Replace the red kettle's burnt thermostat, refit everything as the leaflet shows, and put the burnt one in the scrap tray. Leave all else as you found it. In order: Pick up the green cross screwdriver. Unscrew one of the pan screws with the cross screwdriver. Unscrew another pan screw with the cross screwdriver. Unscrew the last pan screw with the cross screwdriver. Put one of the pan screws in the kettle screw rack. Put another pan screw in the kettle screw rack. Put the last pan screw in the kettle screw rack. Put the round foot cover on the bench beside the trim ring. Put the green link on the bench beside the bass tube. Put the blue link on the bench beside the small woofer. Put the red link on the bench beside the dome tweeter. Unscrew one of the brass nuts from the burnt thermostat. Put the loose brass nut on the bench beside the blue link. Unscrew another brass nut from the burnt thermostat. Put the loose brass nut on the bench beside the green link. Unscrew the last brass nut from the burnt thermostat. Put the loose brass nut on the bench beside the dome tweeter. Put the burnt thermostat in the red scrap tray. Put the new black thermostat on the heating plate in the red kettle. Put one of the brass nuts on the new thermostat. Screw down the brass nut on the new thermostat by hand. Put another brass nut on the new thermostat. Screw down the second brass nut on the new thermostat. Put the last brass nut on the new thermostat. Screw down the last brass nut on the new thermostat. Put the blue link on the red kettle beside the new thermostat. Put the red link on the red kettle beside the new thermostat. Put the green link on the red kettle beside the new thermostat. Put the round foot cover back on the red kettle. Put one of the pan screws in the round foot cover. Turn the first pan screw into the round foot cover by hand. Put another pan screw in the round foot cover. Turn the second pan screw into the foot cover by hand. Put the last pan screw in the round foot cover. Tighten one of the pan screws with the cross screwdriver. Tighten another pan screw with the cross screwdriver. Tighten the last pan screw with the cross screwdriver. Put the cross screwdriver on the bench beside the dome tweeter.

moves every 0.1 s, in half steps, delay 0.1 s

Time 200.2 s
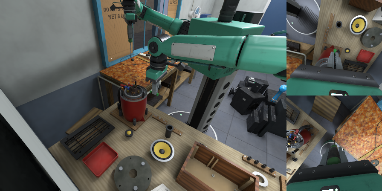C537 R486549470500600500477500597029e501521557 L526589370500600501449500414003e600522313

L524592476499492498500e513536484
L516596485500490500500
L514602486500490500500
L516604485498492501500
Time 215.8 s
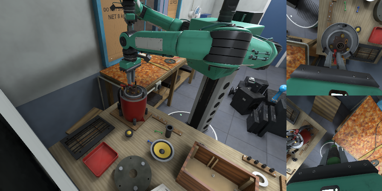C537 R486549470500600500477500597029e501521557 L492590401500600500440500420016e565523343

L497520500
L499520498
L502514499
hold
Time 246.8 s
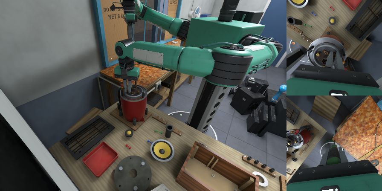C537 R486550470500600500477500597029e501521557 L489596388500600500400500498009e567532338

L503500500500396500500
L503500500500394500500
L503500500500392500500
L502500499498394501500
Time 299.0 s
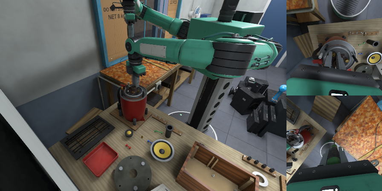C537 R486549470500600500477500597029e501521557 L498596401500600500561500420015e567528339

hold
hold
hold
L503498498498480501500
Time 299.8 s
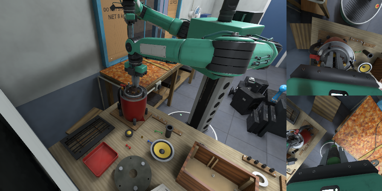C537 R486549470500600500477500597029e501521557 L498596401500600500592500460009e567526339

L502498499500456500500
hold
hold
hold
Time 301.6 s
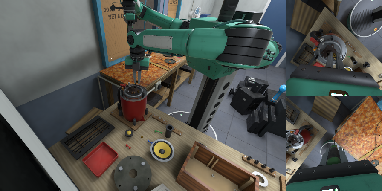C537 R486549470500600500477500597029e501521557 L503586393499600500599501486009e576520331

L550502406502538499500
L549500404499538498500
L547508409499538498500
L545520415500538500500e563518454
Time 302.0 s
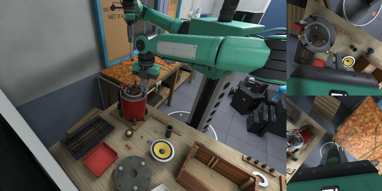C537 R486549470500600500477500597029e501521557 L513587372500600500591500459009e591523318

L536552436500538500500e545528467
L528584458500538500500
L517602479500538500500
L509604493498538501500
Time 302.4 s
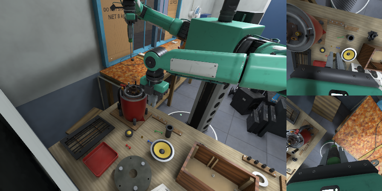C537 R486549470500600500477500597029e501521557 L520601360500600501576500435009e598532312

L507598499498538501500
L507596499500538500500
L506596498500536500500e485548504
Re498500497 L505598496500538503500e485544507
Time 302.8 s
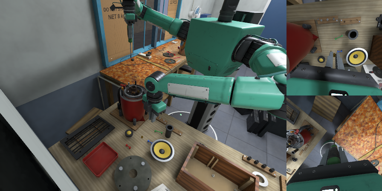C537 R486549470500600500477500597029e501520558 L521623359501600500553500415009e596543312

L503588498500538503500
L502576499500538500500
L498550501500536500500
L501536504500536500500
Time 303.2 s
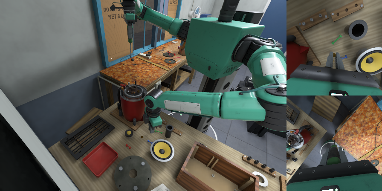C537 R486549470500600500477500597029e501521557 L521642359501600500527500404009e593551314

L500524503501538502500
L502518499501536502500
L502508499500522500500
hold
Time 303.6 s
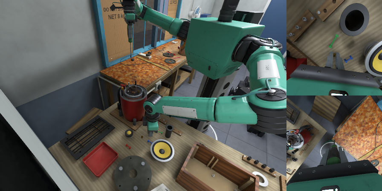C537 R486549470500600500477500597029e501521557 L521647359500600500500500400009e593553314

hold
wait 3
L500500500
hold
hold
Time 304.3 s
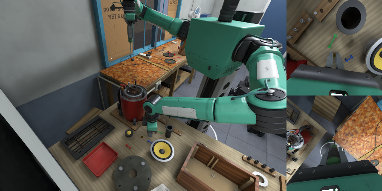C537 R486549470500600500477500597029e501521557 L520647359501600500499500400009e592553314

L503500500500500500515
L503500500500500500508
hold
hold
hold
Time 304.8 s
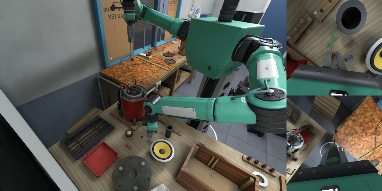C537 R486549470500600500477500597029e501521557 L520647359501600500499500400017e592553314

hold
L503490500
L501478502
L498456501
L500440503501506502500e500466497
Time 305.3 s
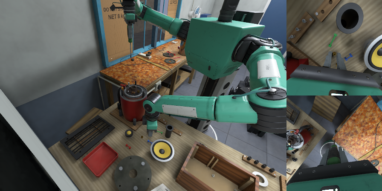C537 R486549470500600500477500597029e501521557 L520642359501600500499500400017e593551314

Re499500498 L501428502501536502500
L503418500500568500500
L498414501500582500500
L497420502500586500500
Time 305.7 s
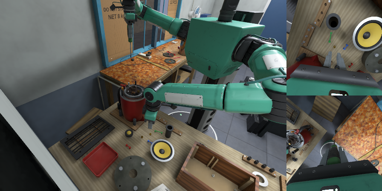C537 R486549470500600500477500597029e501521557 L520625360500600500458500409017e595540313

L498416504500586500500
L504416502500584500500
L506414501500584500500
L504416502500584500500
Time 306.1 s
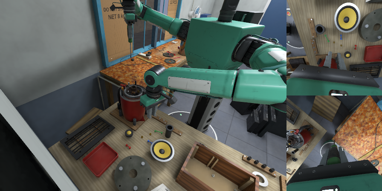C537 R486549470500600500477500597029e501521557 L520607360500600500412500453017e598533312

L500416503500586500500
L495418509499586498503
L484428528499586498500e477470519
L473446550500584500495e457478529
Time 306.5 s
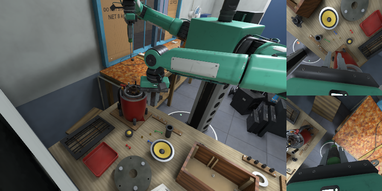C537 R486549470500600501477499597029e501521557 L518590363500600500401500517020e596526314

L463472563500584500500e440496537
L457492571500586500500e433504544
L455502569500584500500
L458504567500584500500
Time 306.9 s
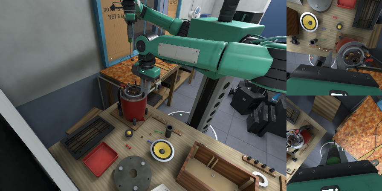C537 R486549470500600500477500597029e501521557 L508586378500600500432500573016e583526323

L468508559500584500500
L476514550501586502500
L488520527501584502500
L499520508501580502500e491518505
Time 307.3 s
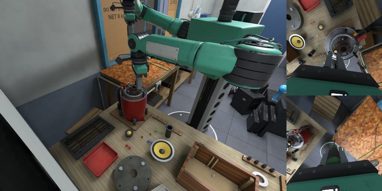C537 R485550470500600500477500597029e501521557 L502590388500600500489500599016e575530329

L504514499500550500500e495506504
Le497504502
hold
hold
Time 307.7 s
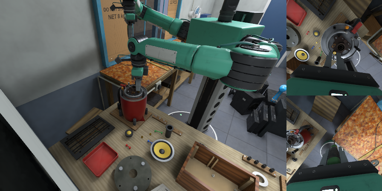C537 R486549470500600500477500597029e501521557 L502591388501600500511500599016e574531329

hold
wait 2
L504496499
hold
hold
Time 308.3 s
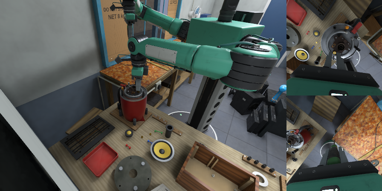C537 R486549470500600500477500597029e501521557 L503591388501600500511500599016e574531329

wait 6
L502512499
L501524502
L503524500
L504516499
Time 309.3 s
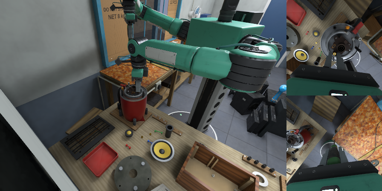C537 R486549470500600500477500597029e501521557 L502595389501600500511500599016e574533329

L504508499
hold
hold
L502498499501500502485
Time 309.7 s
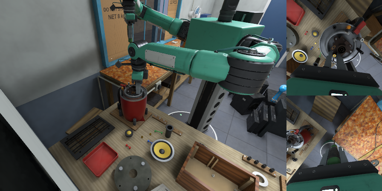C537 R486549470500600500477500597029e501521557 L503596389501600500511500599016e574534329

hold
hold
hold
L502498499498478501500
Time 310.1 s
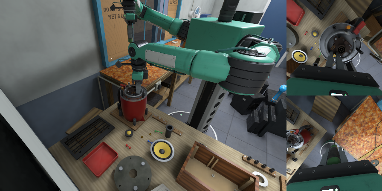C537 R486549470500600500477500597029e501521557 L503596389500600500511500599009e574534329

L502496499498436501500
L502496499500408500500
L502498499500400500500e498488504
L503498500500398500500
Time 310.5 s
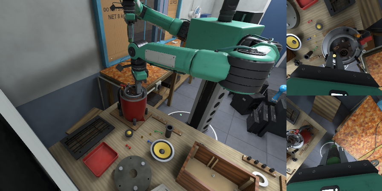C537 R486549470500600500477500597029e501521557 L502596389500600500453500588009e574532329

L503498500500398500500
L502498499501400502500
L502498499501400502500
L502498499500398500500e498490504
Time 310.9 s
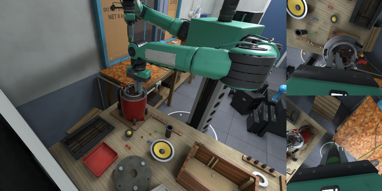C537 R486549470500600500477500597029e501521557 L502596389500600500405500531009e574531330

L502498499498398501500
L503498500498398501500
L503498500500400500500
L503498500501400502500e498484507
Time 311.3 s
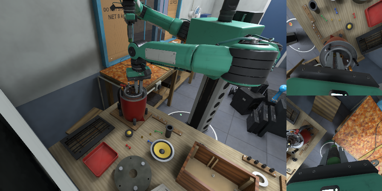C537 R486549470500600500477500597029e501521557 L502596389501600500410500456009e574528330

L503498500501400502500
L503498500500400500500
L503498500500398500500
L502498499500398500500
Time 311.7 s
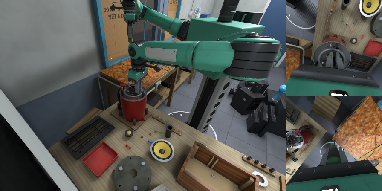C537 R486549470500600500477500597029e501521557 L502596389500600500466500406009e574525331

L502498499500400500500
L502496499500400500500
L502496499498398501500e497478510
L502496499498422501500
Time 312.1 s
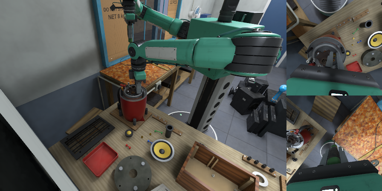C537 R486549470500600500477500597029e501521557 L502596388500600500541500409009e574521332

L503496500500464500500
L503496500500492500500
hold
hold
L503496500500500500515
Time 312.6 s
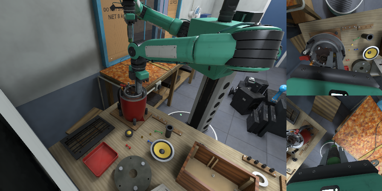C537 R486549470500600500477500597029e501521557 L502596389500600500555500416009e574520333

L503496500500500500503
L504492499
L503484498
L503478498500522500500
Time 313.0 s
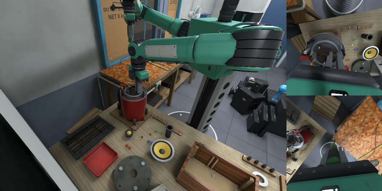C537 R486549470500600500477500597029e501521557 L502595389500600500555500416012e574520333

L504480499500564500500
L503488500500592500503
L503494500500598500500
L503498500500600500500
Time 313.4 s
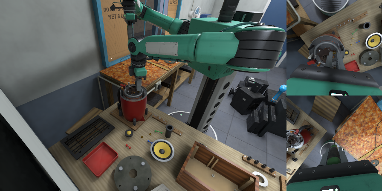C537 R486549470500600500477500597029e501521557 L502592389500600500508500400015e575522332

L502498499501602502500e498516497
L503498498500600500500
L504498499500600500500
L503500500500598500500
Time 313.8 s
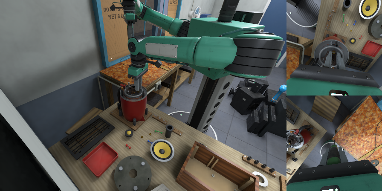C537 R486549470500600500477500597029e501521557 L502592389500600500436500423015e575525331

L502498499500598500500
L503498500500600500500e497512500
L503498500500600500500
L503498500500602500500
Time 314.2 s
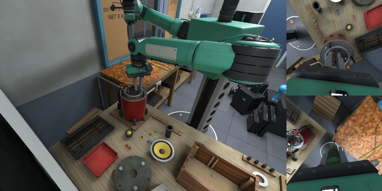C537 R486550470500600500477500597029e501521557 L502592389500600500401500487015e574528330

L504498499500600500500
L506498498500600500500
L503498498500600500500e499510498
L502500499500600500500
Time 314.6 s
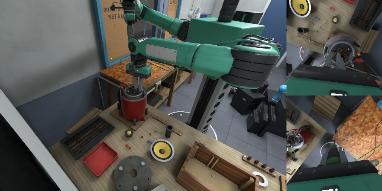C537 R486549470500600500477500597029e501521557 L503592389500600500420500560015e575530329

L503498500500600500500
L503502500500600500500
L502510499500600500500e497510502
L502518499500598500500
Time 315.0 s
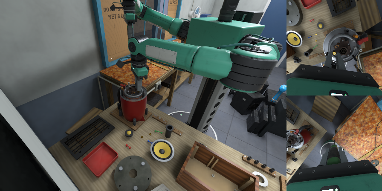C537 R486550470500600500477500597029e501521557 L502593389500600500483500599015e574533329

L503518500500600500500
L503512500500578500500
L503506500498538501500
L503500500498508501485
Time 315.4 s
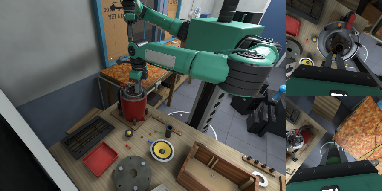C537 R486549470500600500477500597029e501521557 L502596389500600500544500590015e574536329

L503498500500500500500
hold
hold
L503498500500476500500
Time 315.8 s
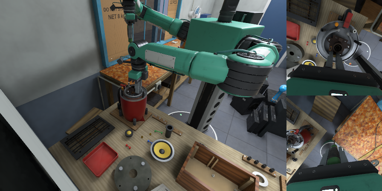C537 R486549470500600500477500597029e501521557 L502596389500600500545500589009e574536329

L503498498500436500500
L503498498500410500500
L504498499500402500500
L504498499500400500500e498486504
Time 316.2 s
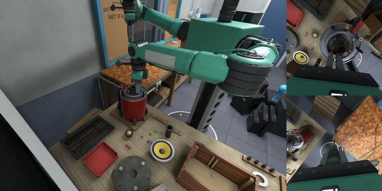C537 R486549470500600500477500597029e501521557 L502596389500600500497500600009e574535329

L503498498500400500500
L503498498500400500500
L504498499500400500500
L503498500500398500500
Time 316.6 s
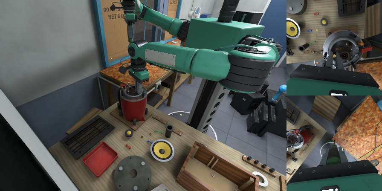C537 R486549470500600500477500597029e501521557 L502596388500600500429500570009e574532329

L503498500500400500500
L503498500500400503500
L502498499500400503500
L503498500500400500500e498488504
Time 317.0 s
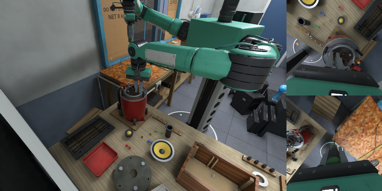C537 R486549470500600500477500597029e501521557 L503596388500600500400500501009e574531329

L501498502500400500500
L501498502501400502500
L502500499501400502500
L502500499500400500500
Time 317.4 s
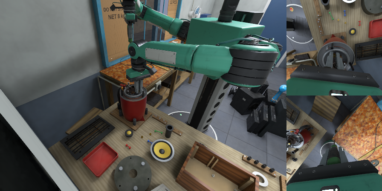C537 R486550470500600500477500597029e501521557 L503596389500600500427500432009e574529330

L502500499500400500500e496484508
L502500499500400500500
L502500499500400500500
L502500499498400501500
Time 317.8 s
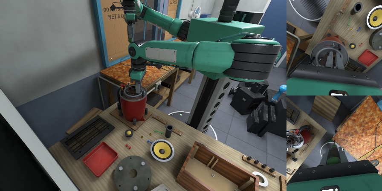C537 R486549470500600500477500597029e501521557 L503596389500600500494500400009e574525331

L502498499498398501500
L502498499500422500500
L502498496500464500500
hold
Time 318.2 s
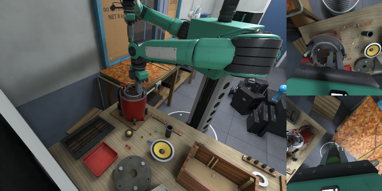C537 R486549470500600500477500597029e501521557 L502596389500600500554500416009e574523332

hold
L503498500
L503498500500500500515
L503498500500500500503
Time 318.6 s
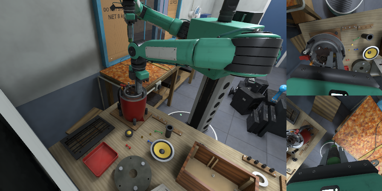C537 R486549470500600500477500597029e501521557 L502596388500600500555500416018e574523331

L503494500
L503484500
L502476499500522500500
L502478499500564500500
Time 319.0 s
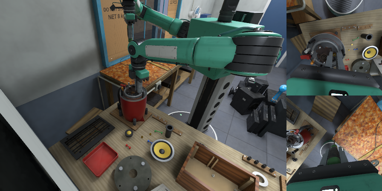C537 R486549470500600500477500597029e501521557 L502594388500600500549500413012e575522332

L503484500501592502503
L503494500501600502500e497508500
L503498500500600500500
L503498500500598500500
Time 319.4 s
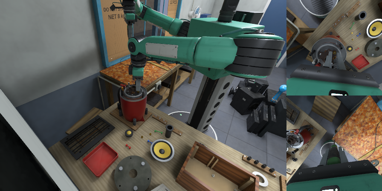C537 R486549470500600500477500597029e501521557 L502592389500600500479500402015e575524331

L503498500500600500500
L503498498500600500500
L503498498500600500500
L504498499500600500500
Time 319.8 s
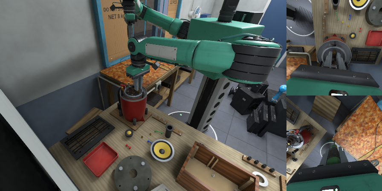C537 R486549470500600500477500597029e501521557 L502592389500600500417500444015e574528330

L504500499500600500500
L504500499500600500500e499510498
L503498500501600502500
L503498500500600500500
